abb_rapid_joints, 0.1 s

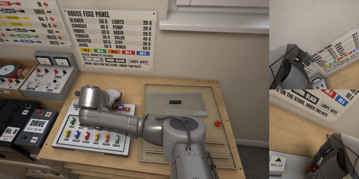R joints 58 22 -78 81 26 -86 109, 704 -49 58, 0 2 -100, 85 -52 -1, 7, tips 16 35 134, 18 69 135, 7 47 70, -11 45 62. L joints 98 41 -49 93 70 -105 66, 689 71 619, 0 0 -100, -100 0 0, 104, tips 9 10 133, 25 -112 135, 7 -113 135, -11 -113 131. Torso joints 835. Base. Camera 257 -187 711, 65 4 -76, 2 -100 -3
T_ROB_R: MoveAbsJ [57.7,21.6,-78.0,80.5,26.3,-85.8,109.1], vmax, fine, tool0;
T_ROB_R: g_MoveTo 7.1;
T_ROB_R: Set_thumb [16.0,34.8,134.1];
T_ROB_R: Set_index [18.1,69.3,135.2];
T_ROB_R: Set_middle [6.6,46.9,70.3];
T_ROB_R: Set_ring [-10.6,44.5,62.1];
T_ROB_L: MoveAbsJ [98.0,41.4,-48.7,93.5,69.5,-105.2,65.7], vmax, fine, tool0;
T_ROB_L: g_MoveTo 103.7;
T_ROB_L: Set_thumb [8.8,9.9,133.1];
T_ROB_L: Set_index [24.9,-112.5,134.8];
T_ROB_L: Set_middle [6.5,-112.6,135.3];
T_ROB_L: Set_ring [-11.3,-113.2,131.3];
Set_torso [834.8];
Set_base [0.0,0.0,0.0];

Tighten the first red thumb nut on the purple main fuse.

T_ROB_R: MoveAbsJ [58.1,27.8,-80.9,86.5,25.3,-74.0,96.4], vmax, fine, tool0;
T_ROB_R: g_MoveTo 5.8;
T_ROB_R: Set_thumb [16.0,32.8,134.1];
T_ROB_R: Set_index [18.1,70.3,135.2];
T_ROB_R: Set_middle [6.6,46.9,72.1];
T_ROB_R: Set_ring [-10.6,43.5,63.8];
T_ROB_L: MoveAbsJ [98.5,41.2,-48.7,93.2,69.7,-105.4,65.7], vmax, fine, tool0;
Set_torso [831.8];
Set_base [0.1,0.3,0.0];
